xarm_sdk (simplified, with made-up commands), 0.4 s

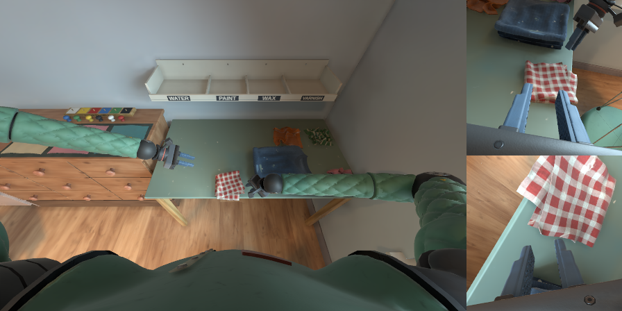R 522 -91 833, 33 40 -86, 55 66 52, 27. L 589 210 986, 7 -85 -53, -100 -4 -8, 30. Base. Head 0 52. Camera 137 1 1620, 61 0 -79, 0 -100 0
right.set_servo_cartesian([521.5, -91.4, 833.1, 149.0, -0.1, 140.3])
right.set_gripper_position(207)
left.set_servo_cartesian([588.9, 209.6, 986.2, -171.5, -57.6, -95.0])
left.set_gripper_position(229)
base.move(0.0, 0.0, 0.0)
head.move(0.0, 51.9)

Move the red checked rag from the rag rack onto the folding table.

right.set_servo_cartesian([537.9, -75.0, 814.4, 161.2, 0.1, 141.6])
left.set_servo_cartesian([589.9, 210.2, 985.4, -171.5, -57.6, -95.0])
base.move(-0.1, 0.0, 0.0)
